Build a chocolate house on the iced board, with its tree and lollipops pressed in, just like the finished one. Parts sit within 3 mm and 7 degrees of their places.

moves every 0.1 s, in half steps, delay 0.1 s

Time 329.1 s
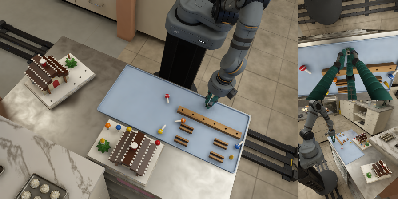C559 R593746395499600501598500519016e595620422

hold
hold
hold
hold
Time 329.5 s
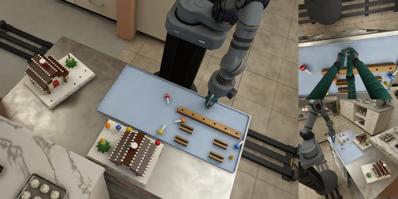C559 R593746395499600501598500519016e595620422

hold
hold
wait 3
R498490500
R498474500
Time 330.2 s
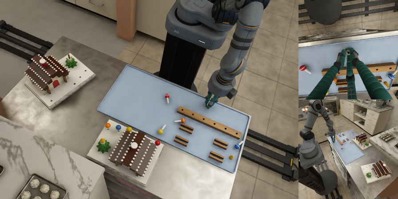C559 R593746395499600501598500519016e595620422

R500450500
R496432501
R474438508
R447454515
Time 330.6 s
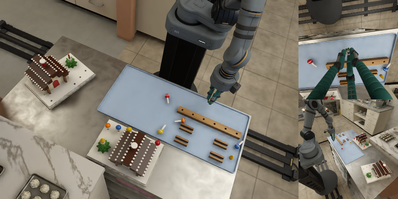C559 R592734395499600500598501519016e595614429

R423474521502504500500
R410486524e460492517
R406490528502502502500
R405490530501502504500
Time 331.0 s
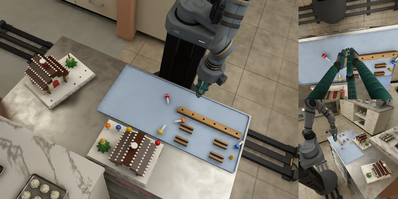C559 R572729400500600500599500517016e585609436

R402490525501504504500
R402490523
R404490525502504500500
R406488526
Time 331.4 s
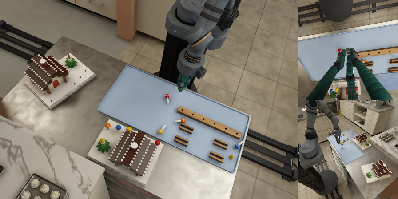C559 R554727405499600501599501515016e577608437

R404486525502502502500
R402488527502504502500
R404490527502504502500
R404490525
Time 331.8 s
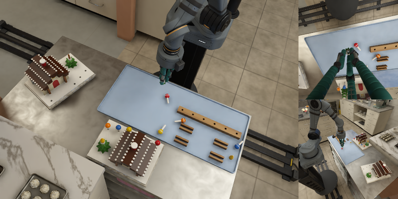C559 R531724411498600501599502512016e563608438

R404490523502502502500
R404490525502504502500
R406490528
R406490528500502502500
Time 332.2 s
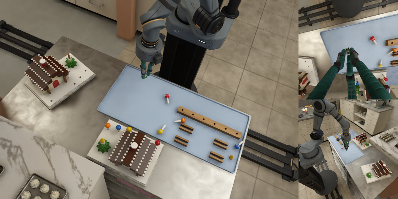C559 R510721417498600502599502511016e550609438

R406490528500504502500
R405492530
R406492528500502502500
R406490526500502502500
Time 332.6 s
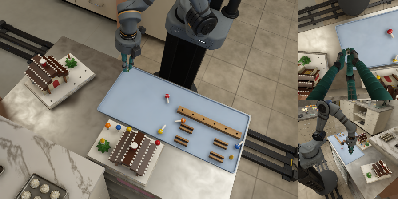C559 R492720422497600502600502509016e539611439

R404490525499504504500e440522507
R402492525
R404492527502504502500
R404490527
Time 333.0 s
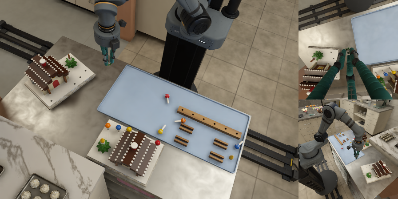C559 R471717428496600503600503507016e525615441

R404490527500502502500
R406490528499502504500
R406492528499504504500
R406494526
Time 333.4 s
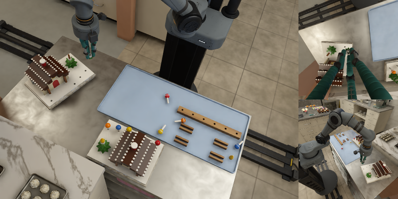C559 R451715434496600504600504504016e509620444

R404496525500502502500
R408500524
R425518523
R447534521
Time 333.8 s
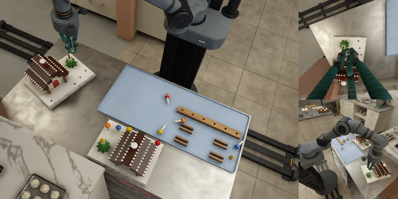C559 R429716440496600504600504503017e489630449

R472536511
R491526503
R500514498
R502504498500502502500
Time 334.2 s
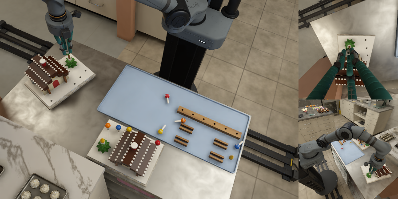C559 R425722442495600503600505503016e485634450

hold
R500500502500500500500
hold
hold
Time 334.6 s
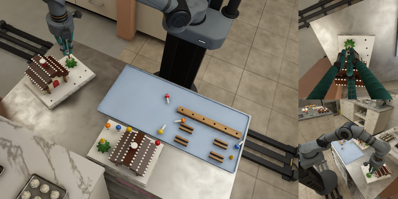C559 R425722442495600503600505503016e486634450

hold
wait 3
R502502500497500495500
R504504503494500491500
hold
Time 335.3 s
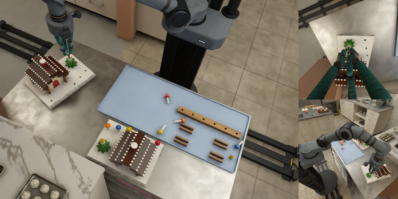C559 R426722442498600501600502503017e484635451

R502502500
hold
R502500498500500500500
hold
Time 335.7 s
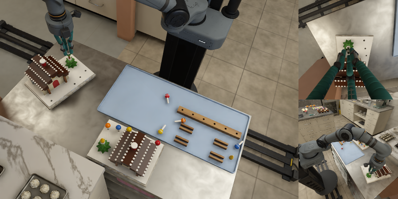C559 R426722442499600500600501502016e483635452

hold
hold
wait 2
R498502500
R498504500
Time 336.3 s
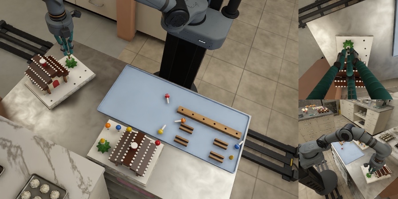C559 R426723442499600500600501502016e483635452

hold
hold
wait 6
R502502500
hold
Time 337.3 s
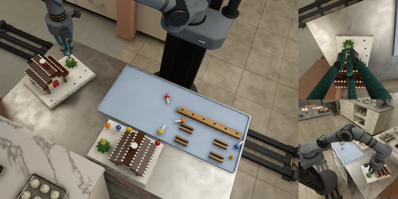C559 R426723442499600500600501502016e483635452

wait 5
R500500502
hold
R500502500
R500506500
R500510500
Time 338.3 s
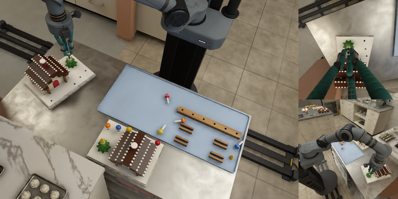C559 R426724442499600500600501502016e483635452

R500512500
R500512498
R502510498
R502508500
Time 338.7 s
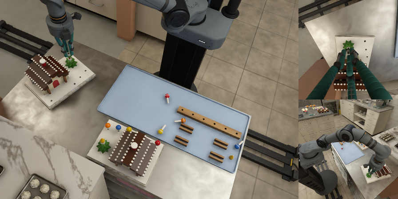C559 R426726442499600500600501503016e483636451

hold
hold
hold
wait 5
R500504500
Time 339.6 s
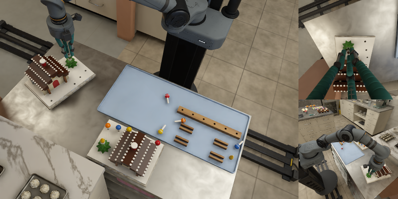C559 R426727442499600500600501502016e483636451

R500508500
R500510498
R500512498
R500510500
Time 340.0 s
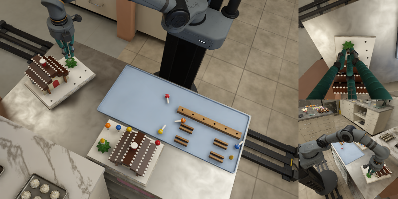C559 R426729442499600500600501502016e482637451

R500508500
hold
hold
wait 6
R500502500500500500514
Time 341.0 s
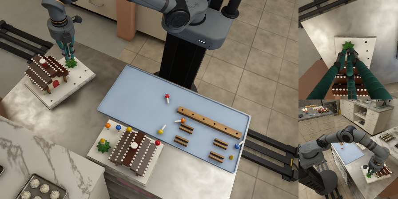C559 R426730442499600500600501502016e482638451

hold
hold
hold
hold
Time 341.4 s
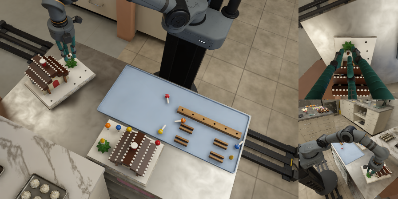C559 R426730442499600500600501502031e482638451

hold
R500488500
R500476500
R500454498500500500503e508488501
R507442493
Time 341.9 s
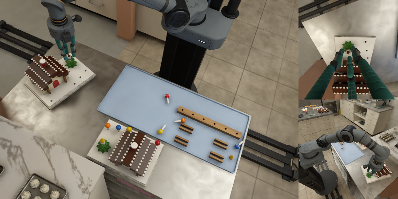C559 R426728442499600500600501503031e483637451

R534454482500496498496
R561476468500494498500
R577494457500492500500
R583500456500492500500
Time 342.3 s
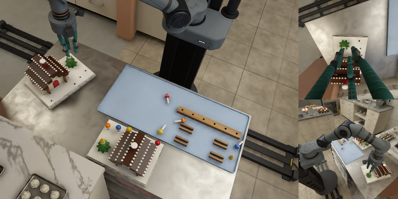C559 R433719438499600500600501505028e490631449

R585504457500492498500
R585504455500492498500
R586504451500492498500
R586504451502492498500
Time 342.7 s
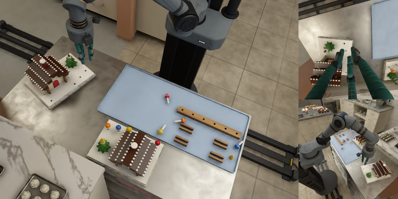C559 R453719427499600499599501512028e508622442

R584504450502492498500
R584504450500492498500
R584506452500492498500e564488473
R584506452500492500500
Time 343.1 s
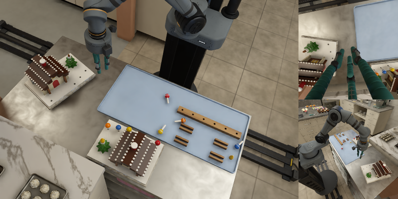C559 R469720418499600500599501517028e518618437

R586504451500492500500
R584504450500492498500
R580504452500492498500
R582506452500492498500
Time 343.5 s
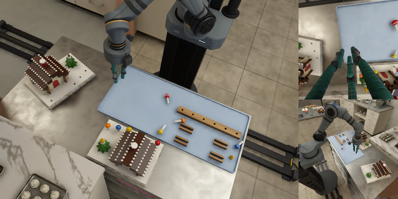C559 R490721406499600500597501523028e535616431

R584506452500492500500
R584506452500492500500
R584504452500492500500
R582502452500492498500
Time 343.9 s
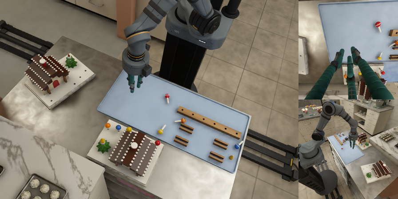C559 R508723395499600500596501529028e546614427

R584502452500490498500
R586502453500492500500
R586504453498492500500
R586504453498492500500
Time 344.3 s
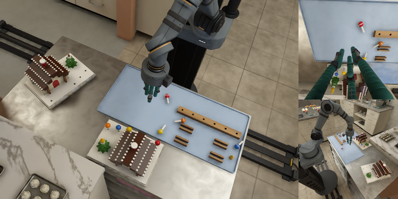C559 R526723385499600500594501535028e557614422

R586504453500492498500e550512481
R584504452500492498500
R584506452500492500500
R584506452498490500500
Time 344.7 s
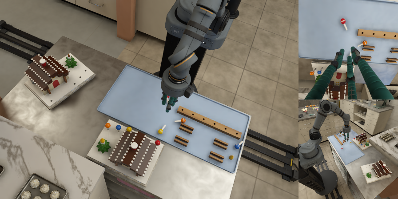C559 R542724376499600501592501540028e565616419

R584506452498490500500
R584504450498492500500
R584504450500492498500
R584504452498492498500
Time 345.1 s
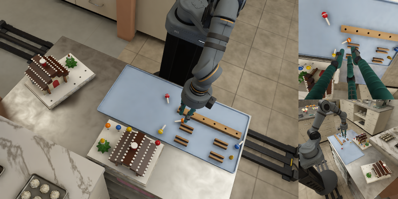C559 R561725365499600500589501546028e575619413

R582504452498492500500
R582504452498492500500
R583504448498492498500
R583506448498492498500
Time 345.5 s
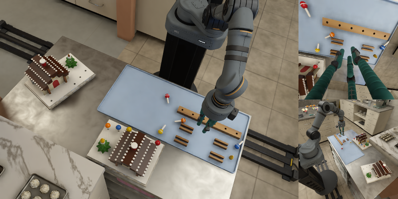C559 R581726354499600500586501552028e586626405

R584506450498492500500
R584508452498492500500
R578516451498492498500
R566530451498494498500
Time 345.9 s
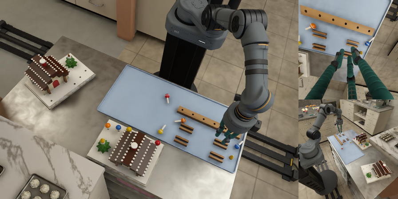C559 R599727343499600500582501557028e594636397

R549544454
R532552459
R518542469
R510528479
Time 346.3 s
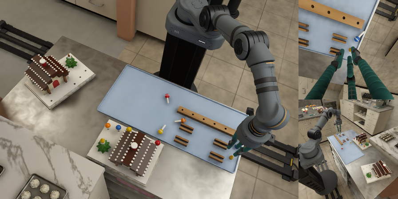C559 R609737334499600501581501558028e598651390

R504512489
hold
hold
hold
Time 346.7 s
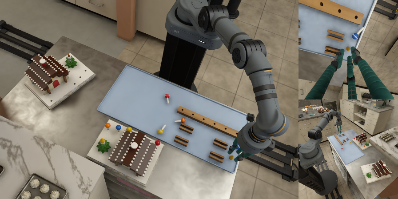C559 R610739332499600500581501558028e598653389

hold
hold
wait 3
R498506500
R498512502502498500500
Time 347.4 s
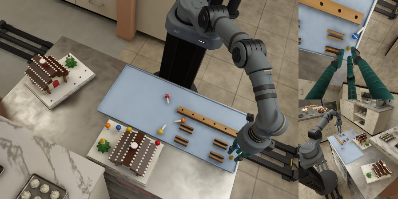C559 R610739332500600499581501558028e598653389

R498520502
R498522500
R500524500
R500522500
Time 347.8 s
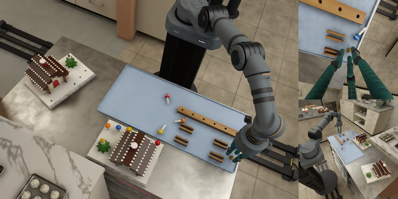C559 R610744332500600500581500559028e598655388

R500520500
R500514500
R500508500
hold
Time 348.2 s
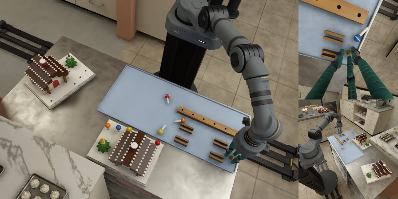C559 R610747332499600500581500559028e598657388

hold
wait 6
R502502498
hold
hold
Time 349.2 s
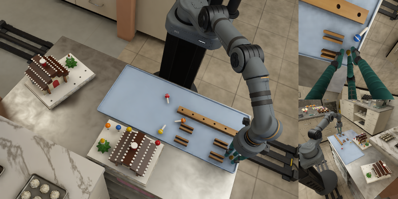C559 R610748332500600500581500559028e598657388

hold
R502500500500500500484
hold
hold
hold
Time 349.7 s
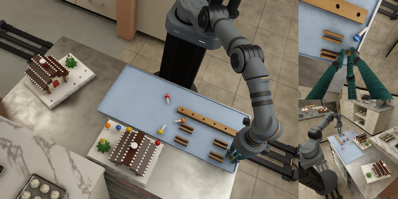C559 R610748332499600500581500559020e598658388

hold
hold
hold
hold
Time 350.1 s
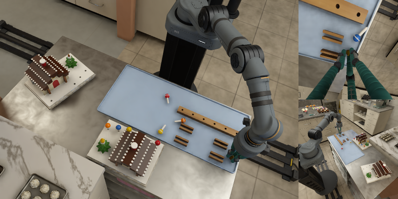C559 R610748332500600500581500559016e598658388

hold
hold
hold
hold
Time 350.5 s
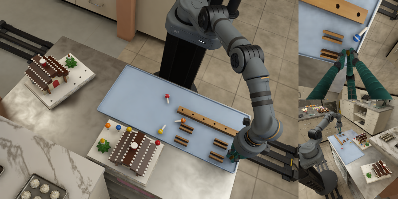C559 R610748332500600500581500559016e598658387

hold
hold
hold
hold
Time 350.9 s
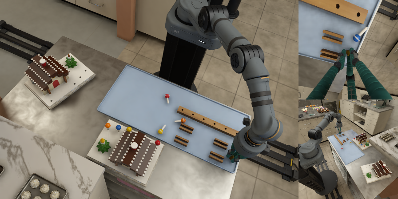C559 R610748332500600500581500559016e598658388

hold
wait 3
R498490502
R498474502
R497450506e504472513
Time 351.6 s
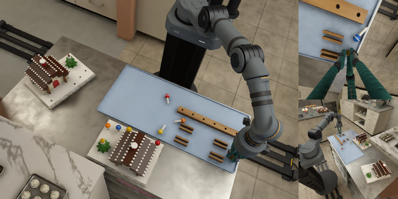C559 R610746332500600500581500559016e598656388

R492432511
R475438524500502502500
R453456536502504502500
R431472542502508500500
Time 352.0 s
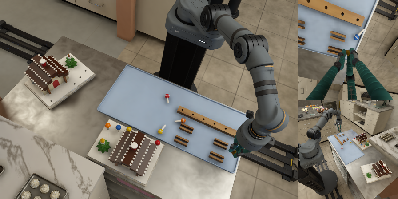C559 R608735335499600499581501559016e598647392

R420484547502508500500
R418492550502508500500
R420492550502508500500
R418490550502508500500
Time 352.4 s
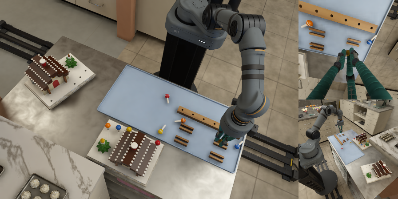C559 R592731344500600499584501554016e590633399

R416490550502508500500
R416490550502508502500
R418490550502508502500
R419492552502508500500
